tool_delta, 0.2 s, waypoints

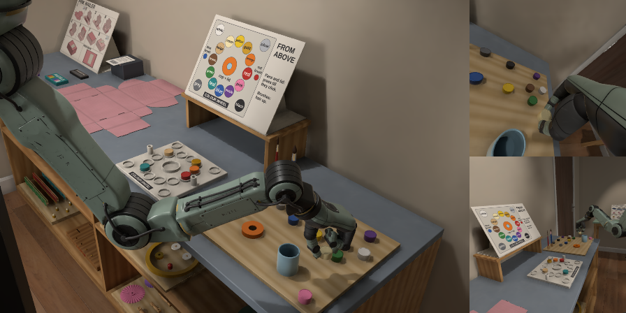R 225 743 832, 4 100 1, 95 -4 31, 12, tips 20 33 148, 21 77 150, 8 53 78, -13 50 70. Base. Camera 831, 1 51 86, 100 -2 0

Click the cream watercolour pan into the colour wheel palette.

R518501485500500497488t502520494i503481494m500501497r500501498
